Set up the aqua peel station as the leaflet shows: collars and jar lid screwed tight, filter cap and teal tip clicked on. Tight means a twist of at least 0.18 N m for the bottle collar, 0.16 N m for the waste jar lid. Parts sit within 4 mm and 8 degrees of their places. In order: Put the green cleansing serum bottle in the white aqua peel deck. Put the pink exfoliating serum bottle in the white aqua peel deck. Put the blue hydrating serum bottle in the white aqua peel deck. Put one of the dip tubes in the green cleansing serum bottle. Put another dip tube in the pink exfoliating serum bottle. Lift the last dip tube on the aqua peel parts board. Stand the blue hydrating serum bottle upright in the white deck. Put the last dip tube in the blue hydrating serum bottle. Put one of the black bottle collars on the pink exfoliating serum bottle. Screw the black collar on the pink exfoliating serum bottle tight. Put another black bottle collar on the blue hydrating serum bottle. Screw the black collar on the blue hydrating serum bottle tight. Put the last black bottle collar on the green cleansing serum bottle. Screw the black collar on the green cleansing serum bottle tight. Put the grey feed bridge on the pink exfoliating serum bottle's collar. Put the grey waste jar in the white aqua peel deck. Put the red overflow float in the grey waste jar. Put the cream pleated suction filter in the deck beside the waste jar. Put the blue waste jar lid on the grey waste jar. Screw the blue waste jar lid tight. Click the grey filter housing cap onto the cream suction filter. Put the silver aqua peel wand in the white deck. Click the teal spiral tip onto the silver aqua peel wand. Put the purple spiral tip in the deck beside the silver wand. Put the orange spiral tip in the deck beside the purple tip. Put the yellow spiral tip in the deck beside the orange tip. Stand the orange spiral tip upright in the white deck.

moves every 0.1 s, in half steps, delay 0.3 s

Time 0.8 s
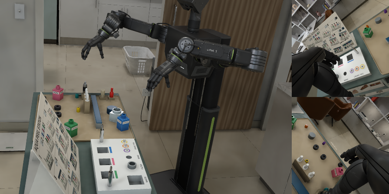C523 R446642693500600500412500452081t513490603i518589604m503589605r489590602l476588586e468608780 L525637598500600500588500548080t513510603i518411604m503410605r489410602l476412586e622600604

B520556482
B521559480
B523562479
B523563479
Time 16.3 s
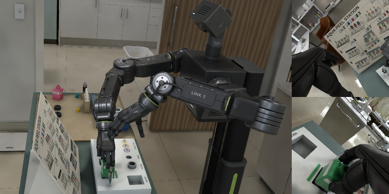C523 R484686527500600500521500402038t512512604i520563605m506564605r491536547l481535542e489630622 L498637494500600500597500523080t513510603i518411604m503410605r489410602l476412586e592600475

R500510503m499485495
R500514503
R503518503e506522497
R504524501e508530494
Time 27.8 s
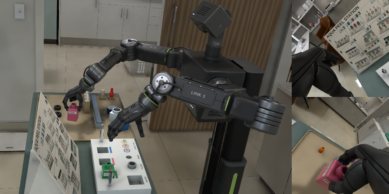C523 R437681616503600500400503502038t512513605i520564605m506564605r492536547l482535543e489623684 L498637494500600500597500523080t513510603i518411604m503410605r489410602l476412586e592600475

R566490389501488499500e478446396
R567492388500488497500e484468396
R568492386499488499500e488490397
R570492388499488499500t503527493e493506401
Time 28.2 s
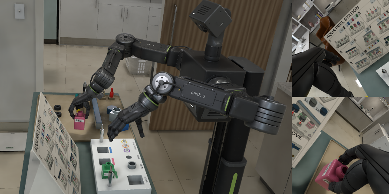C523 R448680596503600500400503494038t512513604i520564605m506564605r492536547l482535543e484612667 L498637494500600500597500523080t513510603i518411604m503410605r489410602l476412586e592600475

R569492389499488499500e498506398
R569494392499488499500e504508398
R570498393499488499500e510508400
R570502399500488500500e515512400
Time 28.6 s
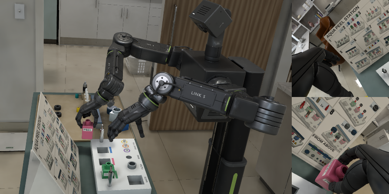C523 R460679576504600501401504487038t512513604i520564605m506564605r492536547l482535543e483611649 L498637494500600500597500523080t513510603i518411604m503410605r489410602l476412586e592600475

R567510409500490500500e519516409
R560516422499492499500e519520423
R544522448499494499500e516518444
R527524473e510516468
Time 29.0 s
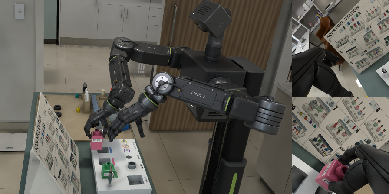C523 R472679557504600502402504480038t512513604i520564605m506564605r492536547l482535543e485613632 L498637494500600500597500523080t513510603i518411604m503410605r489410602l476412586e592600475

R512518492e504516487
Re501508496
hold
hold
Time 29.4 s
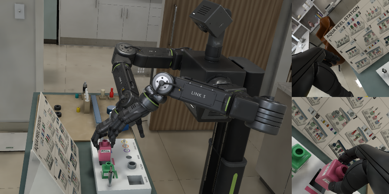C523 R479683548505600502403505477038t512513604i520564605m506564605r492536547l482535543e487616625 L498637494500600500597500523080t513510603i518411604m503410605r489410602l476412586e592600475

hold
hold
hold
hold
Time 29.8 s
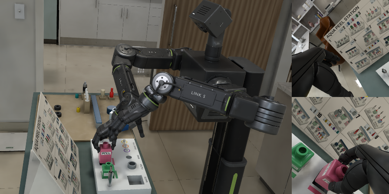C523 R479684547505600501403505477038t512513604i520564605m506564605r492536547l482535543e487616625 L498637494500600500597500523080t513510603i518411604m503410605r489410602l476412586e592600475

R500498506
hold
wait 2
R503500506t504527493m498485496
R506502505499502501500
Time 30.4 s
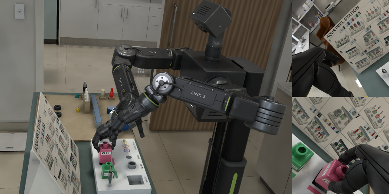C523 R479684548505600501403505477038t512513604i520564605m506564605r492536547l482535543e487616625 L498637494500600500597500523080t513510603i518411604m503410605r489410602l476412586e592600475

R506504505500504503500
R506504505
R506506505t501527493m500487496
R504508504
R504508504
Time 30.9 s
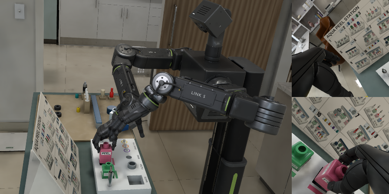C523 R479685548504600501402504478038t515513605i519564605m504563606r492536547l482535543e487616625 L498637494500600500597500523080t513510603i518411604m503410605r489410602l476412586e592600475

R503510503
R503514503t499527493
R504520504e499526499
R503526506e499538504
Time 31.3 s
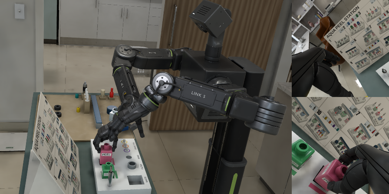C523 R480686549504600501402504479038t514513605i519564605m504563606r492536547l482535543e487617624 L498637494500600500597500523080t513510603i518411604m503410605r489410602l476412586e592600475

R505532507e500542500
R502526504t502529492i499484497m500484495
R502518504t502530492
R503508503t502530491
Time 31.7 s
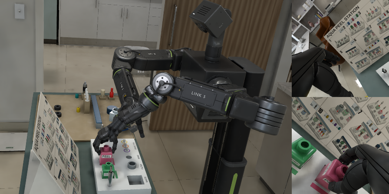C523 R480690549504600501402504479038t512513604i520564605m504564606r492536547l482535543e487622625 L498637494500600500597500523080t513510603i518411604m503410605r489410602l476412586e592600475

hold
Rt502529492i499485497
hold
Rt502527493m500485495
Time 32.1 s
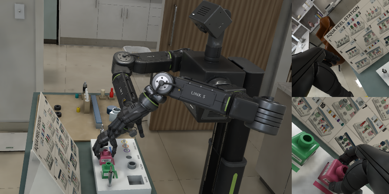C523 R480693549503600501402504479038t512513604i520564605m505564606r492536547l482535543e487624625 L498637494500600500597500523080t513510603i518411604m503410605r489410602l476412586e592600475

Rt501521496i499489498m500488497
Rt500507499i500496499m500496499
Rt500499500i500501500m499500500
Rt500499500i500501500m500501500
R503496503t500498500i500501500m500501500
R502482504t500498500i500502500m500502500
R502462504t500496500i500504500m500504500e499466499
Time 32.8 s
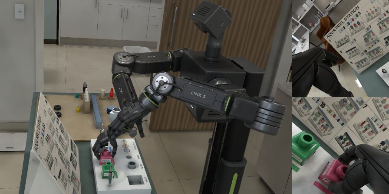C523 R480693549504600501402504479042t512512604i521566605m505566606r492536547l482535543e487624625 L498637494500600500597500523080t513510603i518411604m503410605r489410602l476412586e592600475

R500432506500498500500t500492500i499509500m500509499r500499504l500499503e500428503
R500414508500492500500t500488500i499512500m500512499r500499503e498424514
R497416524500480500500t500491500i500508500r500498503l500499505e491438543
R495432544500466500500m500504500r500499504
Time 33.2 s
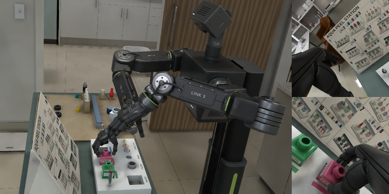C523 R480687549504600501402504478052t512507605i520572606m505571606r492535548l482534544e487619625 L498637494500600500597500523080t513510603i518411604m503410605r489410602l476412586e592600475

R493452561500458500500t500499500l501499503
R493468570500456500500r500501503
R496478572500454500500r500500502
R499484575500454500500l500500501
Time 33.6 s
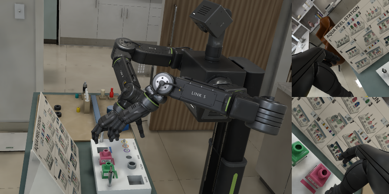C523 R479675555503600502407503462069t512498605i520579606m505580605r492534553l482533549e484609636 L498637494500600500597500523080t513510603i518411604m503410605r489410602l476412586e592600475

R501486576500454500500e502486605
R502488575500454500500e508488604
R502488575500454500500e514486600
R503490573500454500500
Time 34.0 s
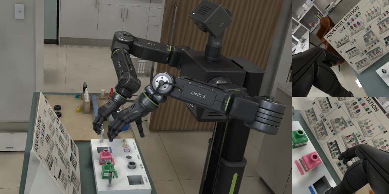C523 R478672567502600502422503438068t512499605i520579606m505580605r492534555l482533550e483607654 L498637494500600500597500523080t513510603i518411604m503410605r489410602l476412586e592600475

R508492575500454500500
R512492576499454499500
R513496577499454499500
R513496577499454499500
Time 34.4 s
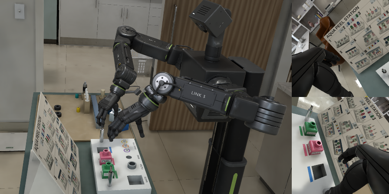C523 R479670580500600502442502419068t512499605i520579606m505580605r492534555l482533550e486605671 L498637494500600500597500523080t513510603i518411604m503410605r489410602l476412586e592600475

R513498577500454500500
R515498579500454500500
R516500580500454500500e544510573
R516504580499454499500e546516569
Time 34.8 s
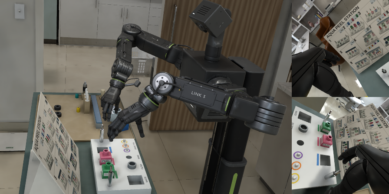C523 R481669594500600502467502406068t512499605i520579606m505580605r492534555l482533550e493606687 L498637494500600500597500523080t513510603i518411604m503410605r489410602l476412586e592600475

R518504578500454497500
R521502578501454499500
R520504576501454499500
R520510573501454499500
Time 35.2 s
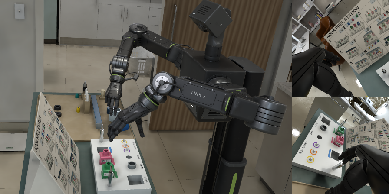C523 R483669607499600501494501400068t512499605i520579606m505580605r492534555l482533550e501608700 L498637494500600500597500523080t513510603i518411604m503410605r489410602l476412586e592600475

R519514571500452497500
R520516570500452497500
R524520568500452497500
R527526565501454499500
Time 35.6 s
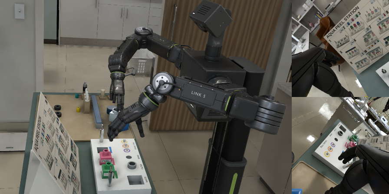C523 R487671620499600500522501403068t512499605i520579606m505580605r492534555l482533550e508613709 L498637494500600500597500523080t513510603i518411604m503410605r489410602l476412586e592600475

R527536557501458499500
R523542546501462499500
R517544529501472499500
R511538515501484499500
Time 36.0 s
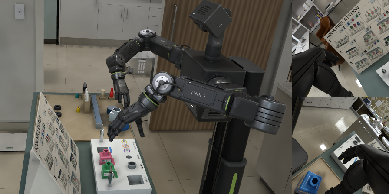C523 R491675631499600499548500412068t512499605i520579606m505580605r492534555l482533550e514617713 L498637494500600500597500523080t513510603i518411604m503410605r489410602l476412586e592600475

R505526507503492500500e493500493
R503512503e491494492
hold
R503500500500500500500
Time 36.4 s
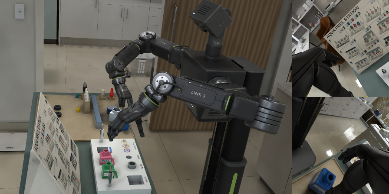C523 R493682635500600500559500419068t512499605i520579606m505580605r492534555l482533550e513619713 L498637494500600500597500523080t513510603i518411604m503410605r489410602l476412586e592600475

hold
R501502501
R497510500
R494522497
